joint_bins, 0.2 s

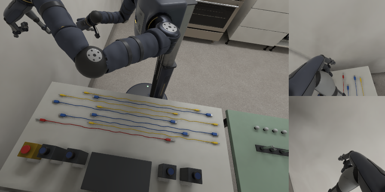R joints 10 34 -26 131 -15 -105 11, 441 -318 167, 0 -64 -77, 100 0 0, 72, tips 15 -12 123, 16 105 124, 6 44 74, -10 40 66, -22 39 60. L joints 101 27 -70 92 67 -97 60, 590 85 462, 0 0 -100, -100 0 0, 72, tips 15 12 123, 16 -105 124, 6 -44 74, -10 -40 66, -22 -39 60. Torso joints 816. Base. Camera 320 671 850, -19 -45 -87, -96 28 7

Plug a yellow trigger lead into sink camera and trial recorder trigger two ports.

127 128 128 130 128 127 128 190 128 128 128 128 128 128 128 128 128 128 128 128 128 128 128 128 129 128 130 128 127 129 190 128 128 128 128 128 128 128 128 128 128 128 128 128 128 128 128 167 128 128
